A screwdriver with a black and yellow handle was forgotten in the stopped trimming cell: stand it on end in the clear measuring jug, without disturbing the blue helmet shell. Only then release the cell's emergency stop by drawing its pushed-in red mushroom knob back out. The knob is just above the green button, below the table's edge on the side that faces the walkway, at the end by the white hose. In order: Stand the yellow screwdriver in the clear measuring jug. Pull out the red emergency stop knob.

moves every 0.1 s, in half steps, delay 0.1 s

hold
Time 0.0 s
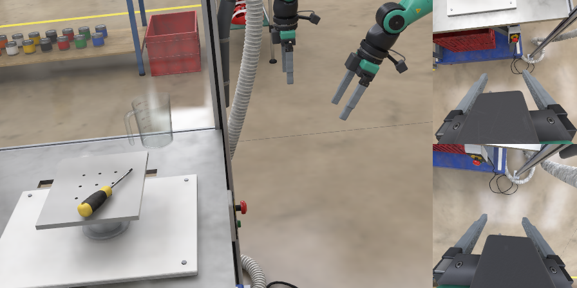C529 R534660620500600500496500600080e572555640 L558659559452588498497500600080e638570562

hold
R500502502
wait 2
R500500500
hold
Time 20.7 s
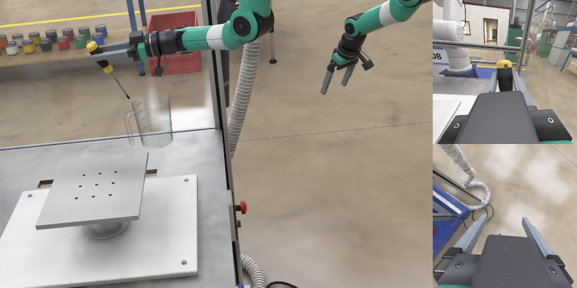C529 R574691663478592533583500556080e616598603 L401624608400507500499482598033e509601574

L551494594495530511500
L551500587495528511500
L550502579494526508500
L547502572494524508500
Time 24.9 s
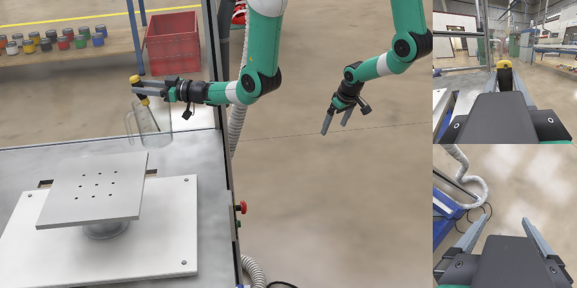C529 R574729663478592533583500556080e615636602 L419664638406496534534490594033e512639575

L497532500
L498528499
L500524497
L498516499
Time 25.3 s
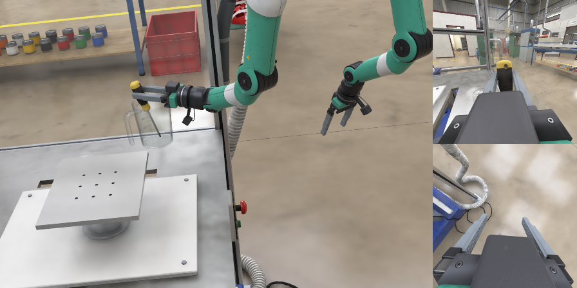C529 R574729663478592533583500556080e615636602 L419668638406496534534490594033e510638577

hold
L500504500
hold
hold
hold
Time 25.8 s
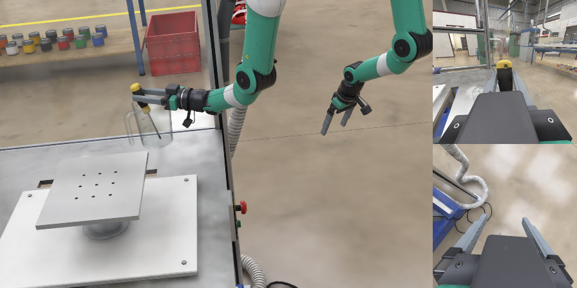C529 R574729663478592532583500556080e615636603 L419670637406496534534490594033e509638578

L500500500500500500515
L500500500500500500506
hold
hold
L500500500500500500514
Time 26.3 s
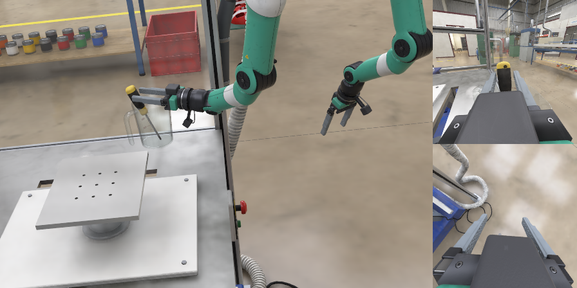C529 R574729663478592532583500556080e615636603 L419670637406496534534490594039e509638578

hold
hold
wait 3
L511500495498500499500
L520498492497500498500
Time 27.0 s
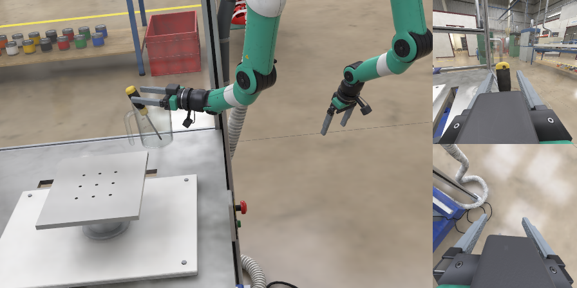C529 R574729663478592533583500556080e615636603 L419670637406496534534490594053e509638578

L532494486496502495500
L539490483496502492500
L543488477492502490500
L545486471490502486504
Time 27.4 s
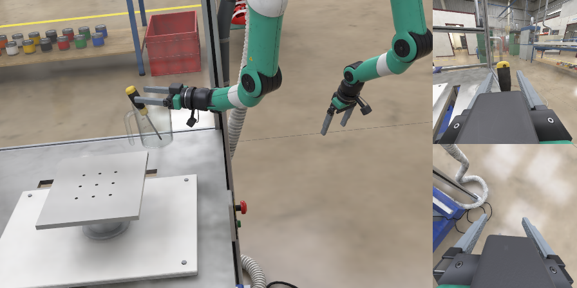C529 R574729663478592532583500556080e615636603 L421669636406498534534491594053e513639574

L545482461487502481500
L544478455485504480509
L541472453484504477500
L536470452483504476504
